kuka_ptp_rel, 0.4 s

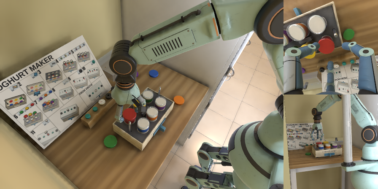R joints -30 28 86 -5 58 -11, 466 271 977, 1 1 -100, 73 68 1, 63, tips 0 -40 146, 35 20 146, -34 19 146. Torso joints 255. Base. Camera 221 545 1527, 34 -53 -78, -81 -59 4

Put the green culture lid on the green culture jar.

PTP_REL {A1 -5.00, A2 8.80, A3 -12.78, A4 -0.98, A5 4.60, A6 15.87}
GRIP(68.9)
SET_thumb({thumb_x 0.0, thumb_y -0.9, thumb_z -0.1})
